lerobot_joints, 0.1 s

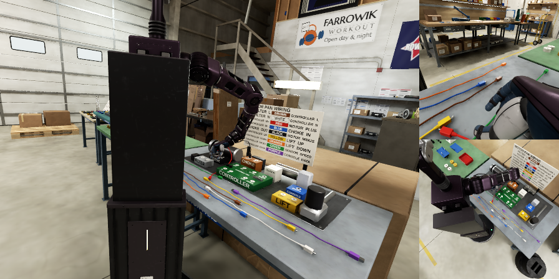R joints 48 70 -106 76 153 -57 -89, 252 -307 98, -53 28 -80, 47 88 0, 15, tips 13 20 104, 12 59 105, 6 36 62, -8 34 56, -18 33 50. Torso joints 899. Base. Camera -797 -91 463, 96 -16 -24, -15 -99 8
{"j1.pos": 47.9, "j2.pos": 69.6, "j3.pos": -105.8, "j4.pos": 75.8, "j5.pos": 152.6, "j6.pos": -57.5, "j7.pos": -88.8, "grip.pos": 18, "thumb_x.pos": 12.8, "thumb_y.pos": 20.4, "thumb_z.pos": 104.3, "index_x.pos": 12.3, "index_y.pos": 58.8, "index_z.pos": 105.2, "middle_x.pos": 5.8, "middle_y.pos": 36.4, "middle_z.pos": 62.0, "ring_x.pos": -8.3, "ring_y.pos": 33.7, "ring_z.pos": 55.7, "little_x.pos": -17.7, "little_y.pos": 32.9, "little_z.pos": 49.9, "t1.pos": 899.0, "forward.pos": 0.0, "left.pos": 0.0, "turn_left.pos": 0.0}

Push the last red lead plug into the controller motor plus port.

{"j1.pos": 43.6, "j2.pos": 68.0, "j3.pos": -104.5, "j4.pos": 75.4, "j5.pos": 152.5, "j6.pos": -56.1, "j7.pos": -90.9, "grip.pos": 13, "thumb_x.pos": 13.3, "thumb_y.pos": 26.4, "thumb_z.pos": 103.3, "index_x.pos": 13.8, "index_y.pos": 52.7, "index_z.pos": 104.2, "middle_x.pos": 5.7, "middle_y.pos": 36.4, "middle_z.pos": 62.1, "ring_x.pos": -8.4, "ring_y.pos": 34.3, "ring_z.pos": 55.3, "little_x.pos": -17.5, "little_y.pos": 32.9, "little_z.pos": 49.9, "t1.pos": 899.4, "forward.pos": 0.0, "left.pos": 0.0, "turn_left.pos": 0.0}
